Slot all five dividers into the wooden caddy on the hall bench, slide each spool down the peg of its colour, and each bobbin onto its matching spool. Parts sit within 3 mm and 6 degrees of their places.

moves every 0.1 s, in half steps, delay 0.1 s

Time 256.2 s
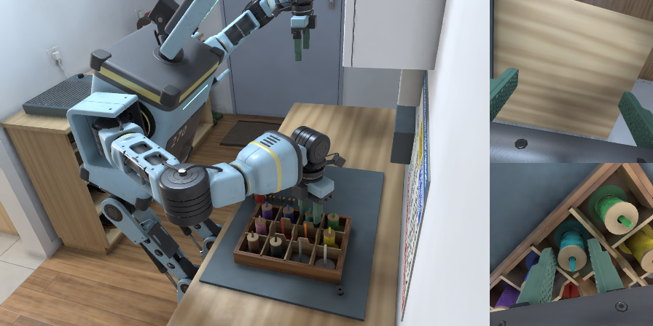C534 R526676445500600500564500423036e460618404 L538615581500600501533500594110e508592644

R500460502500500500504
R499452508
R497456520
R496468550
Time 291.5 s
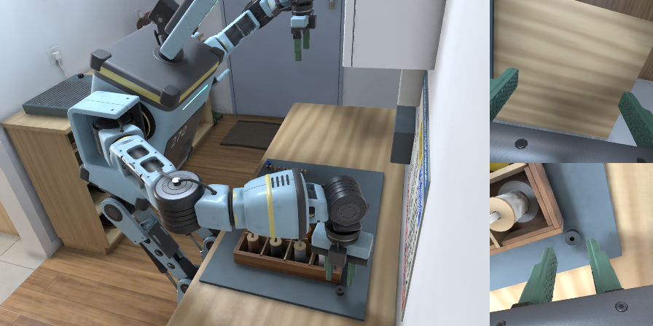C534 R535678395500600500591500459033e458622402 L538615581500600501533500594110e508592644

R502540500
R502536500500498498500
R500524500
R500512500
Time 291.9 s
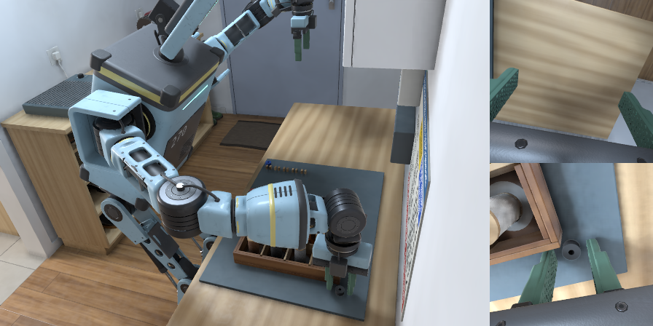C534 R535686395500600500592500462033e458625402 L538615581500600501533499594110e508592644

R500506500
hold
R500502500
R500500500500500500480
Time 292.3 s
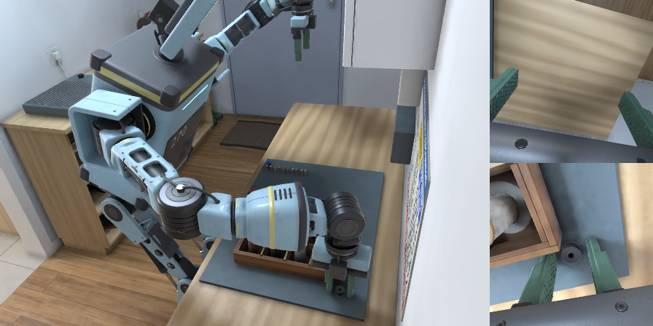C534 R535686395501600500592499462033e458626402 L538615581500600501533500594110e508592644

hold
hold
hold
hold
R500500500500500500493
R500500500500500500504
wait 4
R500478500
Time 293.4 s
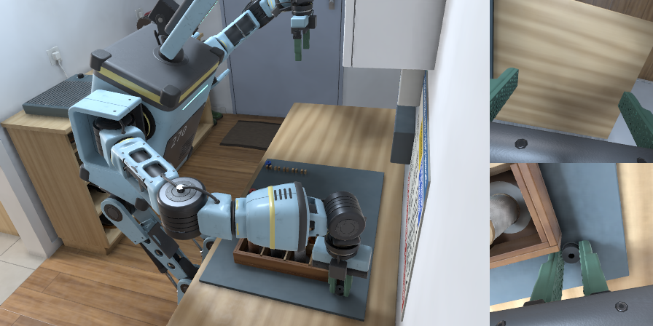C534 R535686395501600500592499462018e458626402 L538615581500600501533500594110e508592644

R497454504
R486430514
R467422527
R447432544
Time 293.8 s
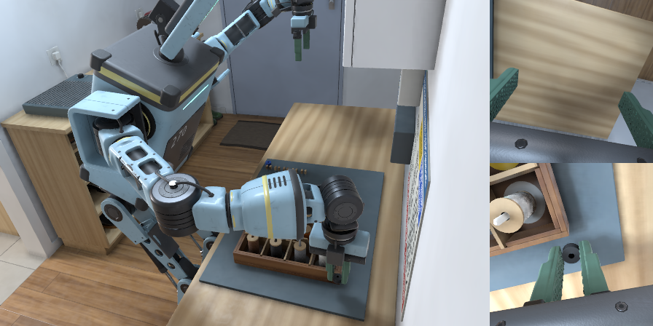C534 R532673398501600500592499462018e454620399 L538615581500600501533500594110e508592644

R430452558e439476464
R421468567
R418480570
R422488569502500502500
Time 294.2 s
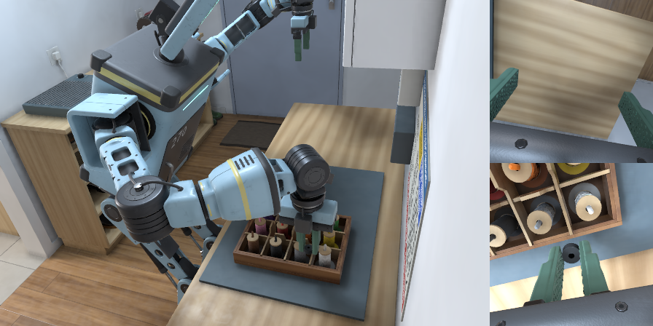C534 R515665411501600499592499462018e440617392 L538615581500600501533500594110e508592644

R428496562
R444502548
R463506533
R483506518
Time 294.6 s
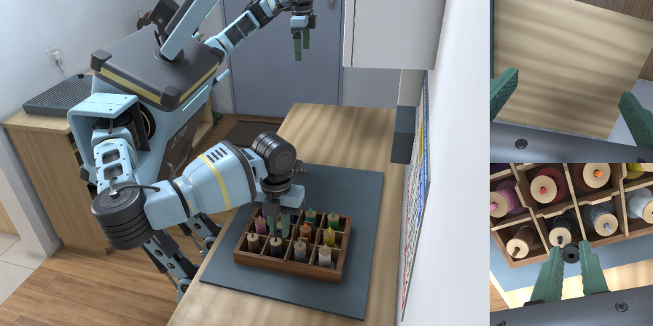C534 R503665422500600500592500462018e433617389 L538615581500600501533500594110e508592644

R495504505
hold
hold
R502504502
R502508502
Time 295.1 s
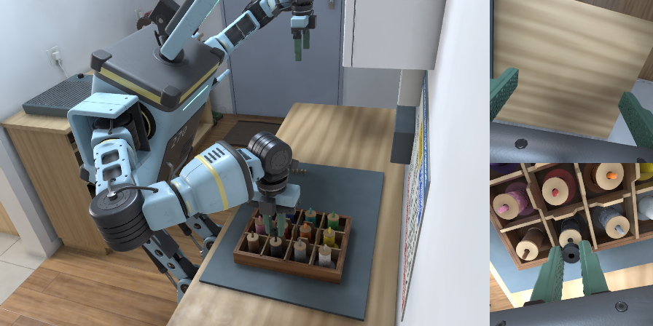C534 R502665422500600500592500462018e433618389 L538615581500600501533500594110e508592644

R502514502
R500516500
R500518500
R500518500
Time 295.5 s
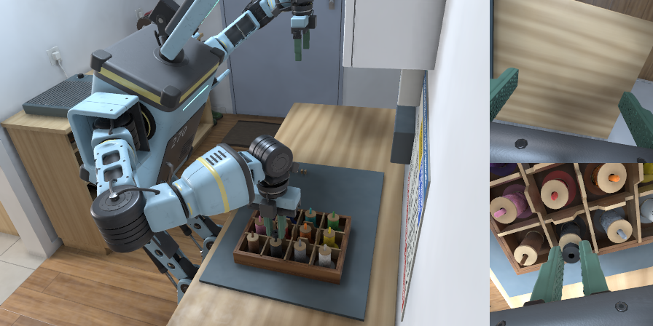C534 R502668423500600500592500462018e433619389 L538615581500600501533499594110e508592644

R500516500
R500512500
hold
hold
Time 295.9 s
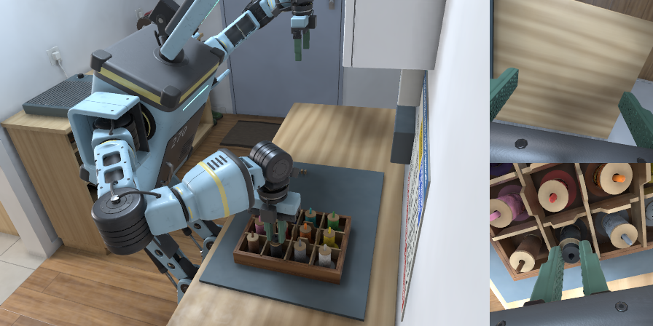C534 R502671423500600500592500462018e433620389 L538615581500600501533499594110e508592644

hold
R500500500500500500514
R500500500500500500510
hold
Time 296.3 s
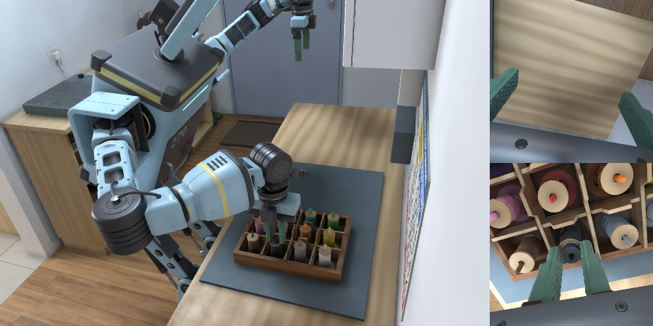C534 R502671423500600500592500462028e433620389 L538615581500600501533499594110e508592644

hold
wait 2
R500486502
R501470508500500500504
R501468535500498500500
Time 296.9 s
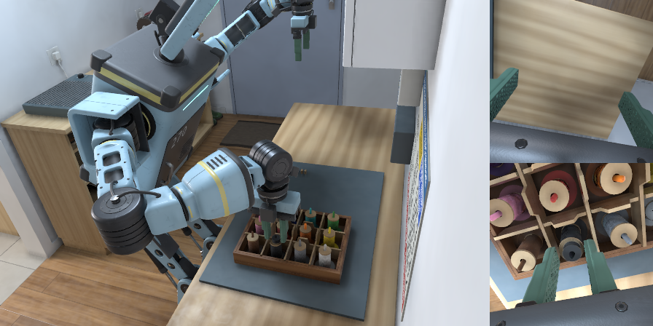C534 R502668423500600500592500462031e433619389 L538615581500600501533499594110e508592644

R500476565e531484511
R501486585500498500500
R501492595500496500500
R498500601500496500500
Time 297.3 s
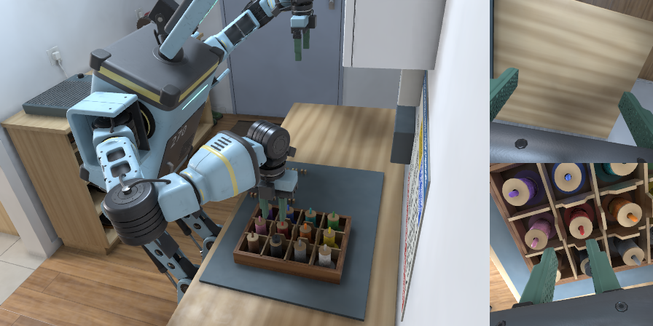C534 R502665440500600500593500464032e442617393 L538615581500600501533499594110e508592644

R500502601
R500506601500498500500
R500508601500496500500e567496541
R501512599502496500500
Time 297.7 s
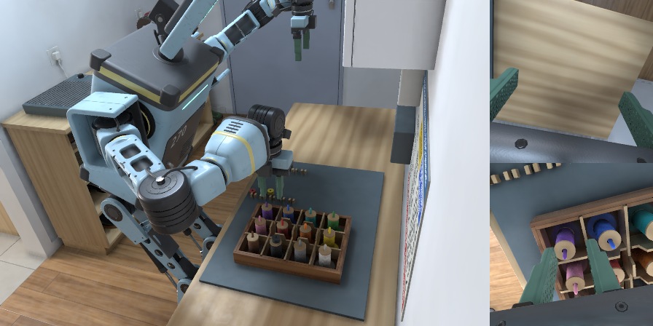C534 R502666462500600499594500466032e456617401 L538615581500600501533499594110e508592644

R501514599502496500500
R499524597
R500532589500498500500
R500542563
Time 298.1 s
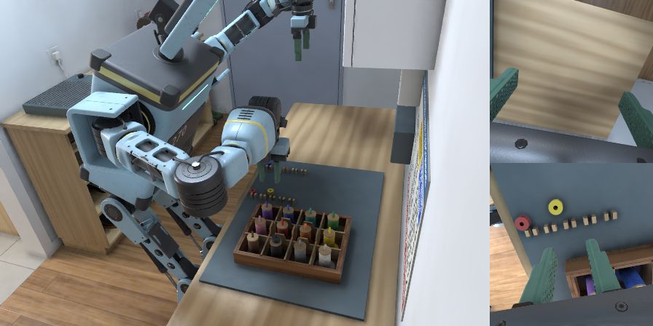C534 R502671483500600499595500468032e470620413 L538615581500600501533499594110e508592644

R500550536
R500546514
R499536504500498498500
R500520498
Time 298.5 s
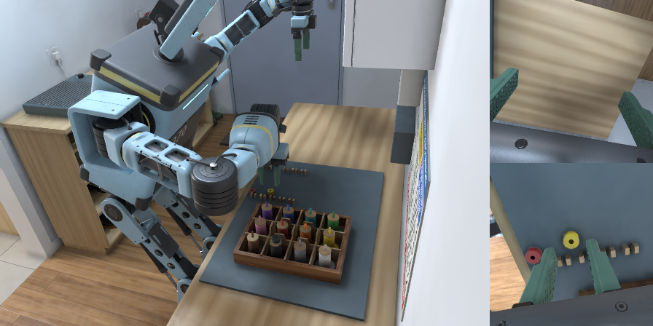C534 R502680488500600499595500468032e473625417 L538615581500600501533499594110e508592644

hold
hold
hold
R500506502502500500500
R500514502
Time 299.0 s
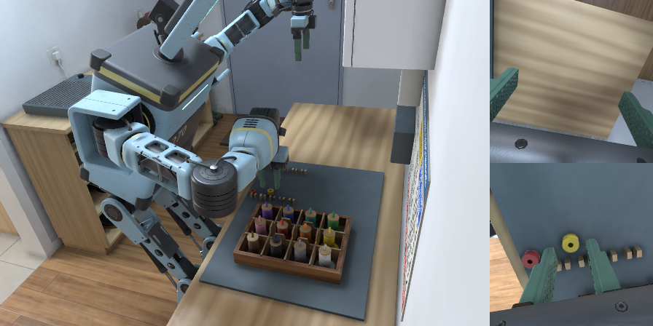C534 R502681488500600500595500468032e472626416 L538615581500600501533500594110e508592644

R500522502
R500524500
R500518500
R500510500
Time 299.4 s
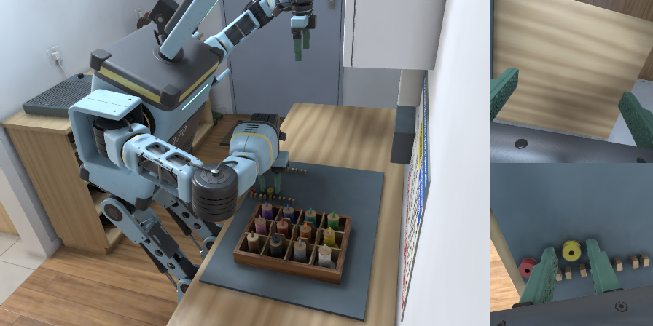C534 R502686488500600500595500468032e472629416 L538615581500600501533500594110e508592644

hold
hold
R500500500500500500481
hold
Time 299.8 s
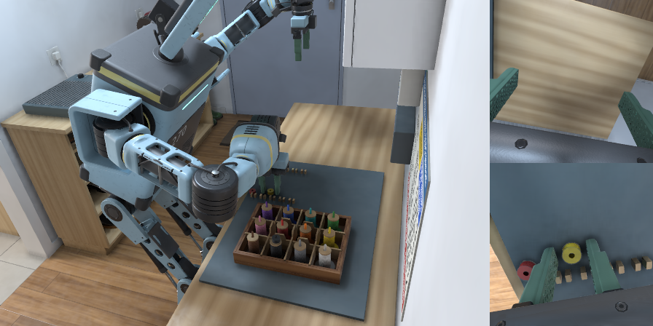C534 R502686488500600500595500468024e472629416 L538615581500600501533500594110e508592644

hold
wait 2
R500500500500500500492
Re502492500
hold
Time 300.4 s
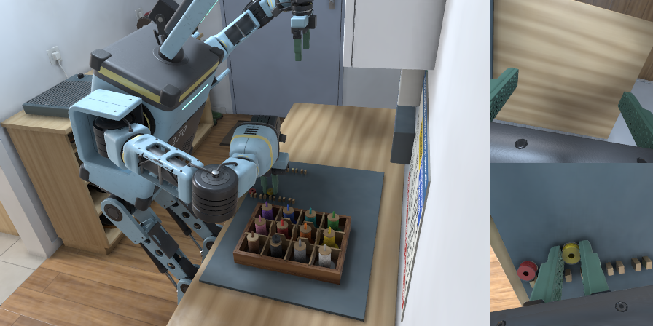C534 R502686488500600500595500468019e472628416 L538615581500600501533499594110e508592644

hold
R501480496
R506456489
R518440464
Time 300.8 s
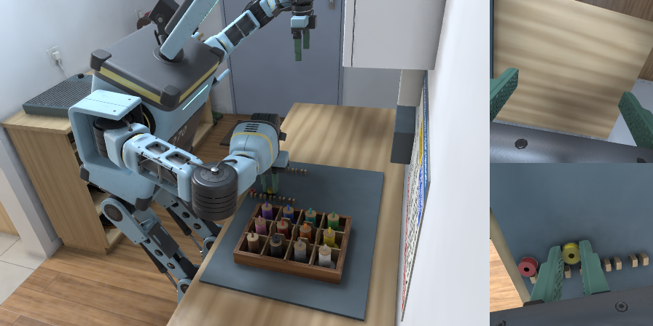C534 R503680486500600500595500469019e472625416 L538615581500600501533500594110e508592644

R530436440
R540444423
R546456414
R547466408
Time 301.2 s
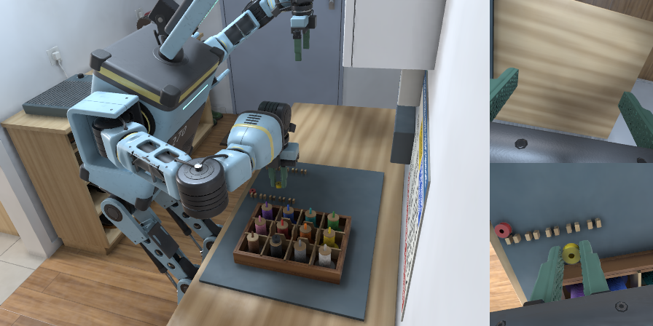C534 R510670472500600501595500469019e466619408 L538615581500600501533500594110e508592644

R547474406
R549480406
R549484406
R549488404498500500500
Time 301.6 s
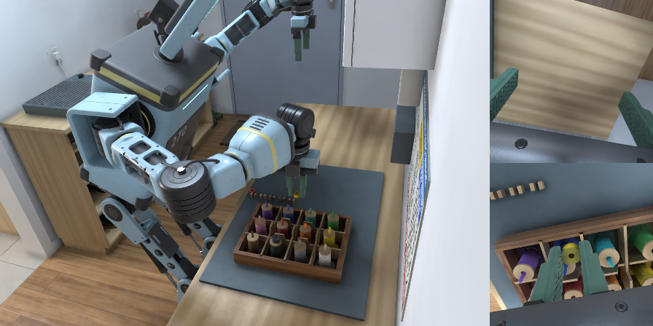C534 R521665452500600501595500469019e460617404 L538615581500600501533500594110e508592644

R549492404
R547498408
R543502418
R534506438
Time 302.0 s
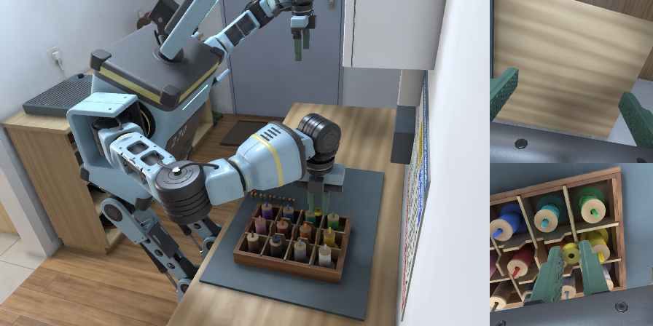C534 R532664432500600500595500469019e460616403 L538615581500600501533499594110e508592644

R522508461
R509506483
R503502496
hold
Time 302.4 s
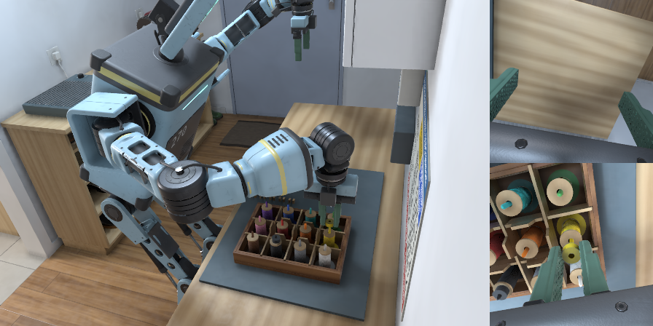C534 R535665427500600500595500469019e461617404 L538615581500600501533499594110e508592644

hold
R500504500
R500510500
R500514500
R500516500e502498500
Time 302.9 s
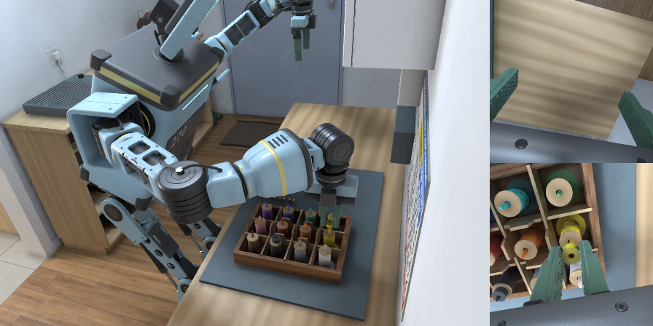C534 R535667427500600500595500469019e461618404 L538615581500600501533500594110e508592644

R500518500
R500516500
R500516500
R500512500
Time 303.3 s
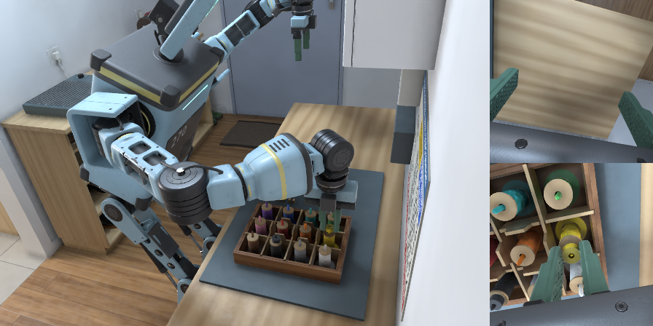C534 R535670427500600500595500469019e461618404 L538615581500600501533499594110e508592644

hold
hold
R500500500
hold
R500500500500500502515
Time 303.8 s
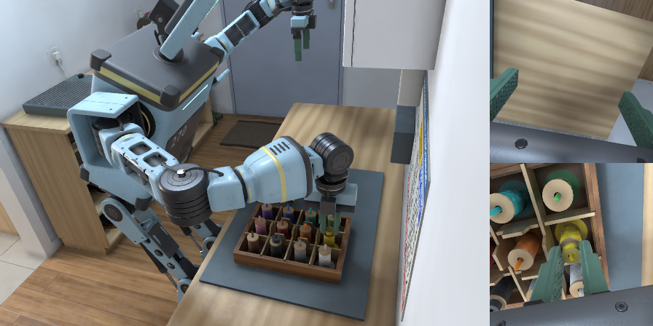C534 R535671427500600500595500469019e460619404 L538615581500600501533499594110e508592644

R500500500500500502510
R502500500500500500500
hold
hold
hold
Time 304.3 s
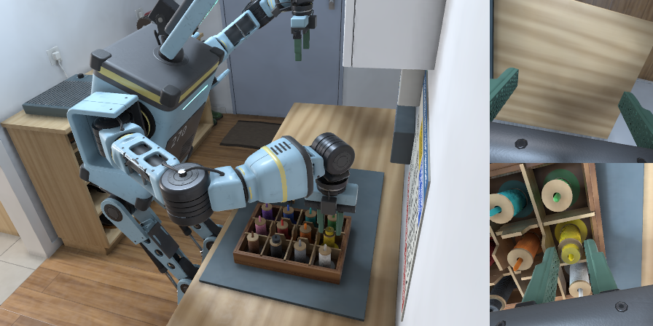C534 R535671427500600500595500468029e461619404 L538615581500600501533499594110e508592644

R497482504
R493468509500498500504
R477466533500494500500
R456476562500490500500
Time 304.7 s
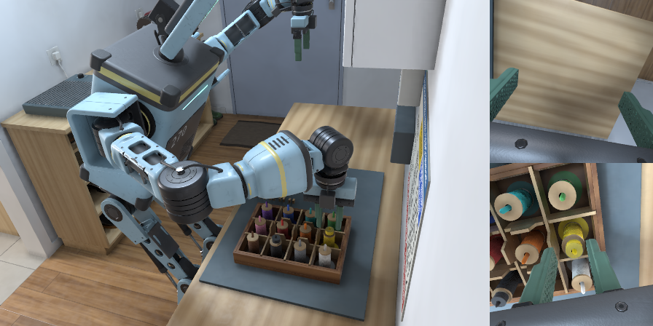C534 R532666430500600500596500470033e460616403 L538615581500600501533500594110e508592644

R443486580500488500500
R438496585500488500500
R436504589500486500500
R436508589502486502500
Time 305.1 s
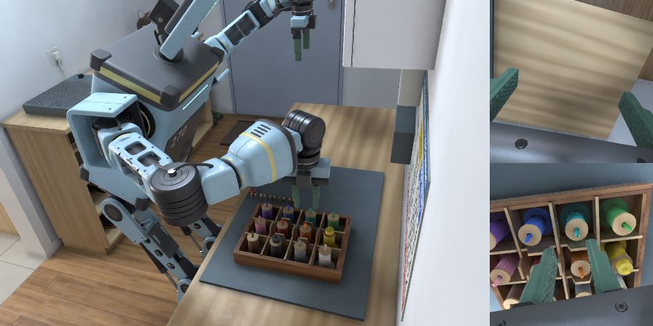C534 R519665448501600499598499480033e457616402 L538615581500600501533500594110e508592644

R436512589502486502500
R435514591500486500500e515502510
R436516589500486500500e522502518
R436520589502486502500e529508523
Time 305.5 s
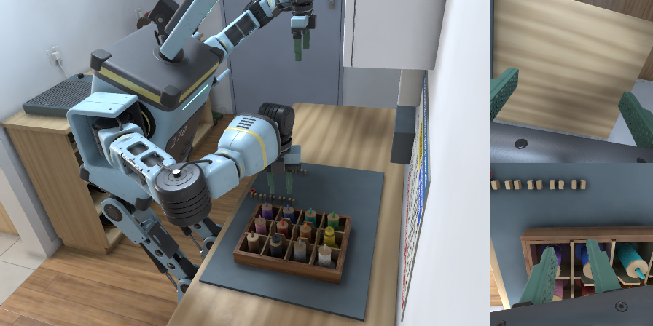C534 R505667467501600499600499490033e460617404 L538615581500600501533500594110e508592644

R437524589502486502500
R440528586500486500500
R446534575500488500500
R454540562502490500500
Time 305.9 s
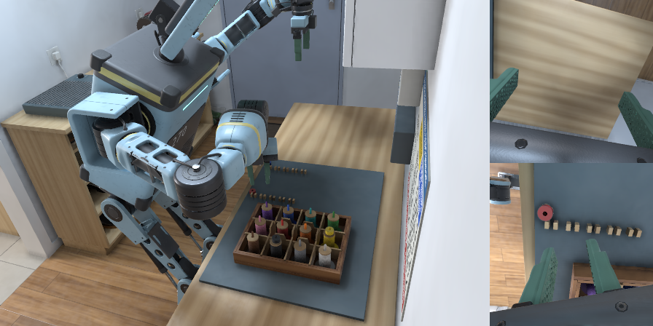C534 R492674485500600499600500500033e469621411 L538615581500600501533500594110e508592644

R474540536502494500500
R490536515
R500522502
hold
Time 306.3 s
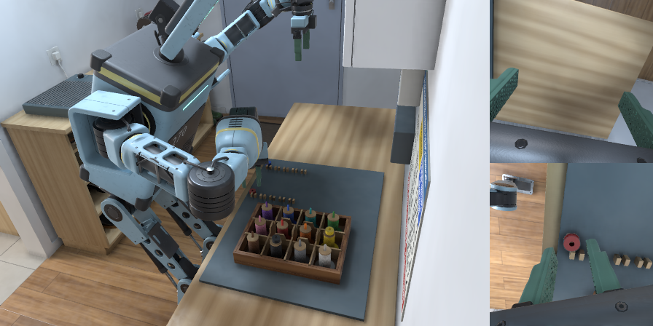C534 R488681490500600500600500503033e471626414 L538615581500600501533499594110e508592644

hold
hold
R500506500
R500514502
R500520502
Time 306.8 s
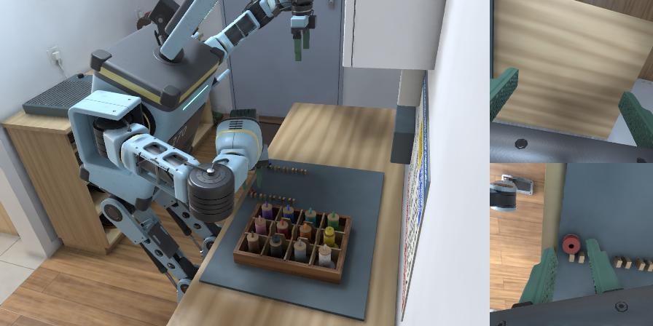C534 R488682490500600500600500503033e471627414 L538615581500600501533499594110e508592644

R500522500
R500518500
R500512500
hold
